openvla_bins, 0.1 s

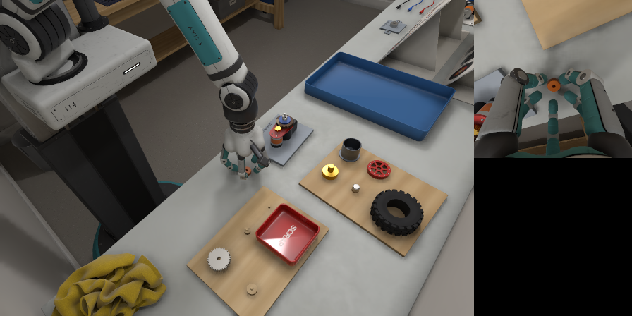R 26 20 833, 9 65 75, -88 -31 37, 42, tips 0 -29 146, 28 -9 146, 17 24 146, -17 24 146, -28 -9 146. Camera 680, -9 -65 -76

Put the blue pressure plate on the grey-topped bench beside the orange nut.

129 116 116 128 128 128 71 128 128 128 128 128 128 128 128 128 128 128 128 128 128 128
